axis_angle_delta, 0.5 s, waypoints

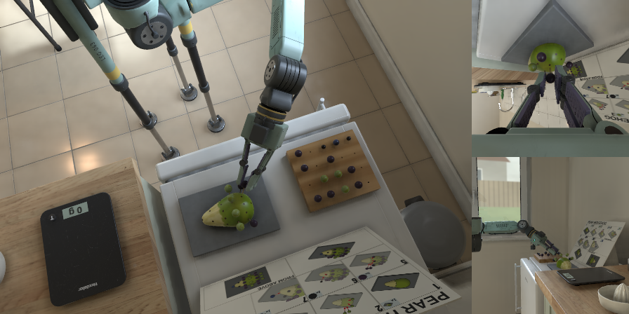R 683 -29 945, 41 -72 -55, 89 44 8, 16. Base. Camera 861 -132 1699, -30 14 -94, 59 81 -6

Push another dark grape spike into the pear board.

position: 0.1 -0.2 -0.4; rotation: 0.98 -0.18 -0.04 0.1; gripper: 1.2
base: 0.0 0.0 0.0
